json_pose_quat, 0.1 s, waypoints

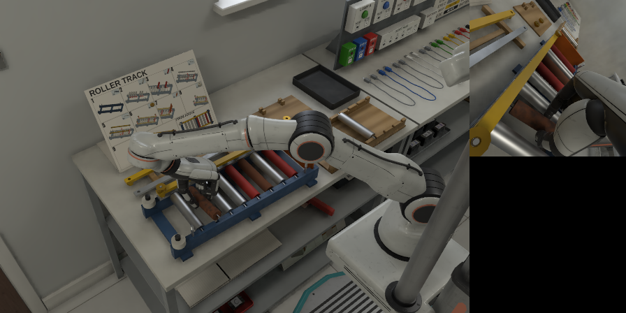R 503 404 82, -20 1 -98, -1 -100 0, 11, tips 21 45 176, 22 91 178, 10 64 89, -14 61 79, -31 59 72. Base. Camera -255 830 1106, 58 -42 -70, -59 -81 0
{"arm": {"position": [0.503, 0.404, 0.082], "rotation": [0.003, -0.995, 0.006, 0.100], "gripper": 0.011, "thumb": [0.021, 0.045, 0.176], "index": [0.022, 0.091, 0.178], "middle": [0.010, 0.064, 0.089], "ring": [-0.014, 0.061, 0.079], "little": [-0.031, 0.059, 0.072]}, "base": [0.000, 0.000, 0.000]}

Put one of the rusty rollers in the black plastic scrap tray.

{"arm": {"position": [0.496, 0.404, 0.091], "rotation": [0.001, -0.996, 0.006, 0.091], "gripper": 0.000, "thumb": [0.024, 0.072, 0.167], "index": [0.026, 0.062, 0.168], "little": [-0.030, 0.059, 0.072]}, "base": [0.001, 0.000, 0.000]}
